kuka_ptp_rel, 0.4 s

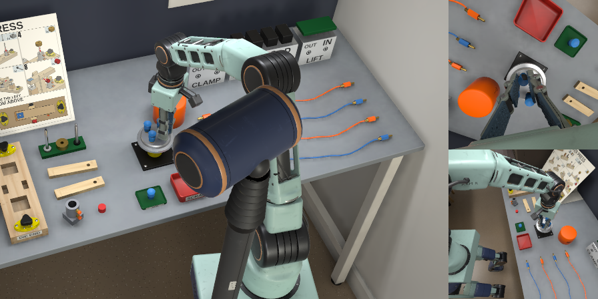R joints -6 26 19 101 -10 55 -29, 482 181 962, 0 0 -100, -85 52 0, 18. Torso joints 329. Base. Camera -798 423 2427, 62 -20 -76, -17 -98 12

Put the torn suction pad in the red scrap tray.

PTP_REL {A1 1.30, A2 -5.04, A3 0.80, A4 0.43, A5 1.94, A6 4.31, A7 -1.53}
GRIP(0.0)
